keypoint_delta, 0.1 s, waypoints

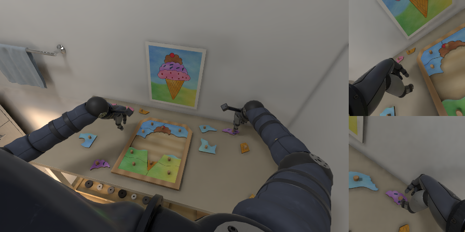R 322 608 588, 0 100 -1, 25 1 97, 11, tips 15 28 124, 15 66 125, 7 44 74, -10 40 66, -22 39 59. L -217 582 553, 1 100 2, -14 2 -99, 12, tips 15 -28 124, 15 -66 125, 6 -44 74, -10 -40 66, -22 -39 59. Base. Camera 656, 2 68 73, 100 -4 0

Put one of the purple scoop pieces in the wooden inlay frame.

R500500500501500504499500496t500501500i500500500m500499500r500500500l500500500 L442500490507500494487501502t500500500i500499500m501500500r500500500l500499499 B500500500
